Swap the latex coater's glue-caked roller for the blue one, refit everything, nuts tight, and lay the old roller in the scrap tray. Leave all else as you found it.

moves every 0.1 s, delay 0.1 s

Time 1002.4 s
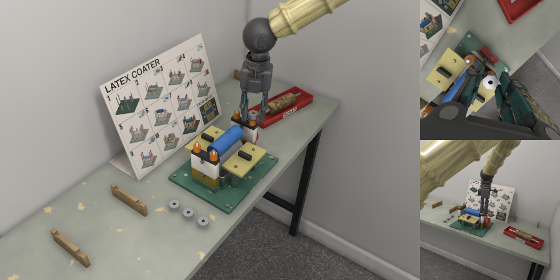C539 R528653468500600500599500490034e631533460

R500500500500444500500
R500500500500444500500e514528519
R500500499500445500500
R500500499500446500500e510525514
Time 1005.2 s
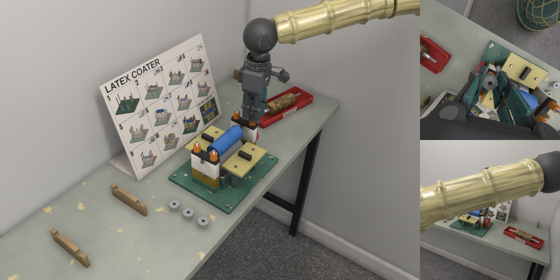C539 R529653468500600500453500412024e646573482

R499499498500542500500
R499499498500551500500e497492497
R499499498500552500500
R499499498500553500500e497491497
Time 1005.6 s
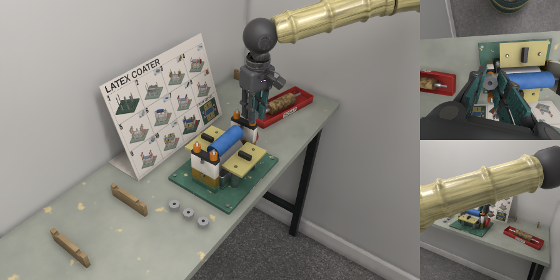C539 R529653468500600500416500446024e646571481

R499499498500553500500
R499499498500553500500e497489496
R499499498500553500500
R499499498500553500500e496488495
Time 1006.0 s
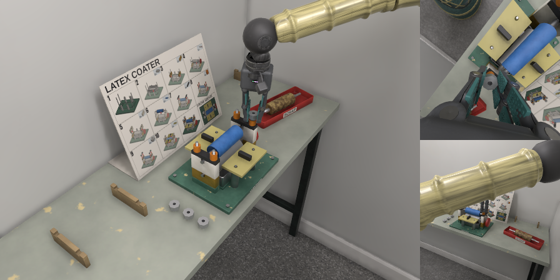C539 R529653468500600500405500531024e645566480

R499499498500552500500
R499499498500552500500e495487494
R498499498500553500500e495486494
R498499498500553500500
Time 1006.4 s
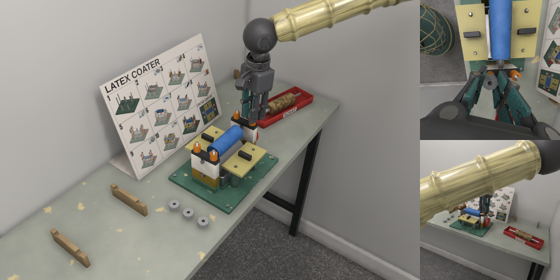C539 R529653468500600500455500589024e643561478

R498499498500553500500e494482492
R499499498500553500500e494483491
R499499498500553500500e493481490
R499499498500554500500e491479488
